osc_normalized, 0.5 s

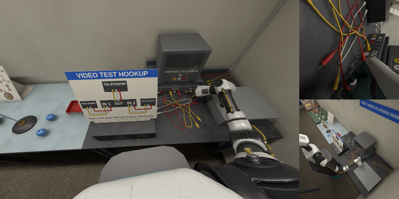R 531 -465 54, 62 -20 -76, 10 98 -18, 1, tips 16 35 124, 16 58 126, 6 45 66, -10 42 58, -22 41 53. Base. Head -9 52. Camera 77 -17 661, 59 -9 -80, -15 -99 0

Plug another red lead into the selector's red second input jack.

[0.034, -0.005, -0.003, 0.000, 0.000, 0.000, 1.00, 0.000, 0.000, 0.000, 0.000, 0.000, 0.000, 0.000, 0.000, 0.000, 0.000, 0.000, 0.000, 0.000, 0.000, 0.000, 0.000, 0.000, 0.000, 0.000, 0.000]
